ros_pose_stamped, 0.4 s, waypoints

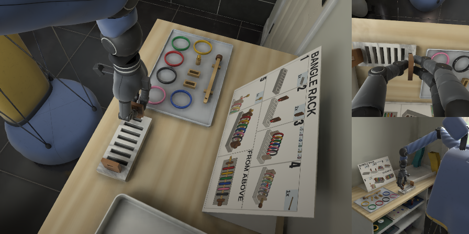R 694 -157 89, 0 1 -100, -4 100 1, 4, tips 0 -14 176, 15 13 177, -15 13 178. Base. Camera 900 -469 678, -13 48 -86, 93 36 6
pose: {position: {x: 0.6945, y: -0.1570, z: 0.0886}, orientation: {x: -0.022, y: 1.000, z: 0.007, w: 0.002}}
gripper: {position: 0.0042}
thumb: {thumb_x: 0.0000, thumb_y: -0.0136, thumb_z: 0.1760}
index: {index_x: 0.0152, index_y: 0.0131, index_z: 0.1775}
middle: {middle_x: -0.0152, middle_y: 0.0132, middle_z: 0.1776}
base: {forward: 0.0000, left: 0.0000, turn_left: 0.000}

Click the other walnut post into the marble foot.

pose: {position: {x: 0.6944, y: -0.1567, z: 0.0813}, orientation: {x: -0.022, y: 1.000, z: 0.005, w: 0.001}}
gripper: {position: 0.0000}
thumb: {thumb_x: 0.0000, thumb_y: 0.0042, thumb_z: 0.1677}
index: {index_x: 0.0152, index_y: -0.0009, index_z: 0.1715}
middle: {middle_x: -0.0152, middle_y: -0.0013, middle_z: 0.1715}
base: {forward: 0.0000, left: -0.0001, turn_left: 0.000}
